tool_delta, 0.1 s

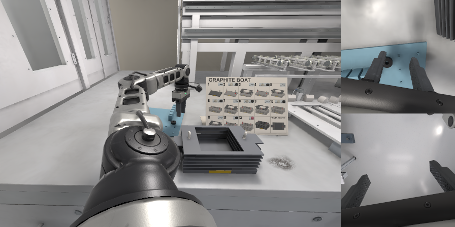R 244 237 -603, 0 100 0, -23 0 97, 110. L 54 332 638, 1 100 -6, -50 -5 -87, 44. Base. Head 77 28. Camera 1260, 0 47 88, 100 0 0

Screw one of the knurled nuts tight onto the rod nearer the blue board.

R500500500 L460487522504497485500 B500500500 E499500
